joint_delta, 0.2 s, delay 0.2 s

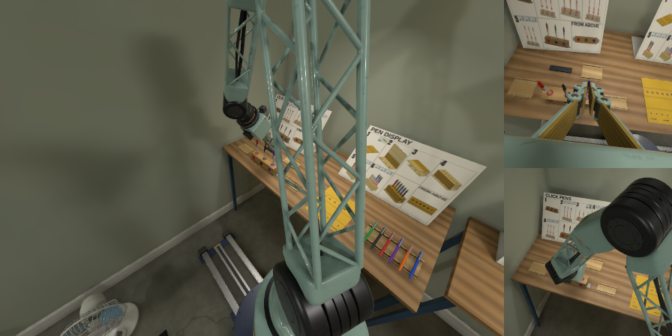R joints 18 22 132 -73 38 136, 534 -374 195, 0 -61 -79, -100 0 0, 4. Torso joints 7. Camera 45 157 684, 58 -47 -67, -63 -78 0

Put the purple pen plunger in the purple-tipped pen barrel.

R500504502492499509496
